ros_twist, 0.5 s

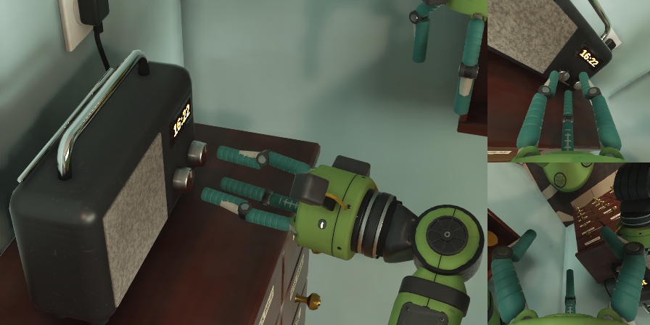R 246 -147 1265, 0 0 -100, 0 100 0, 102. L 463 -27 1183, 99 -15 2, -7 -37 93, 39. Camera 259 592 1696, 23 -76 -60, -96 -28 0

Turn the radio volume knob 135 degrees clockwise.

right_twist: {linear: {x: 0.000, y: 0.000, z: 0.000}, angular: {x: 0.00, y: 0.00, z: 0.00}}
right_gripper: {position: 0.102}
left_twist: {linear: {x: 0.001, y: -0.001, z: -0.011}, angular: {x: -0.27, y: 0.18, z: 0.14}}
left_gripper: {position: 0.039}
